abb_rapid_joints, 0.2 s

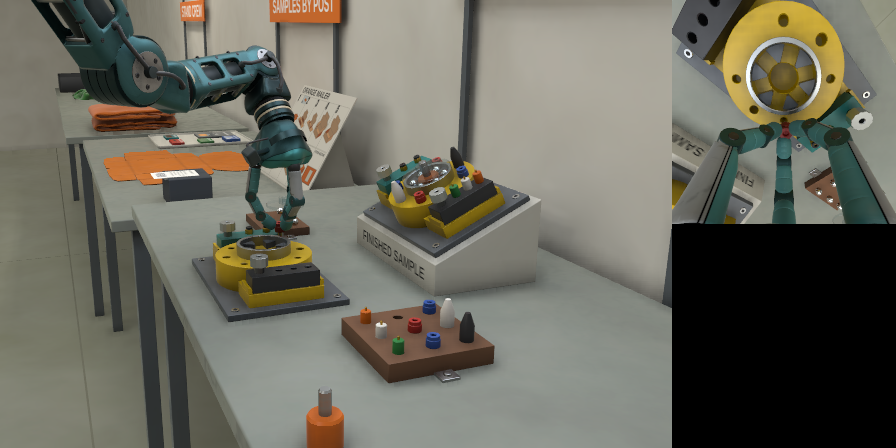R joints 5 28 66 -39 -106 -77, 504 -106 88, 0 0 -100, 43 90 0, 9, tips 0 -12 152, 14 8 152, -10 6 152. Torso joints 845. Base. Camera -462 -737 400, 84 46 -27, 48 -88 0
MoveAbsJ [5.4,28.1,66.1,-38.8,-105.7,-77.1], vmax, fine, tool0;
g_MoveTo 9.4;
Set_thumb [0.0,-11.7,151.9];
Set_index [13.7,7.9,152.3];
Set_middle [-9.9,5.7,151.6];
Set_torso [845.0];
Set_base [0.0,0.0,0.0];

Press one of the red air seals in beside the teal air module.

MoveAbsJ [5.4,27.9,66.2,-38.8,-105.6,-77.2], vmax, fine, tool0;
g_MoveTo 0.0;
Set_thumb [1.0,-2.7,147.9];
Set_index [-0.8,-2.1,143.3];
Set_middle [1.9,1.0,145.0];
Set_base [-0.2,0.0,0.0];
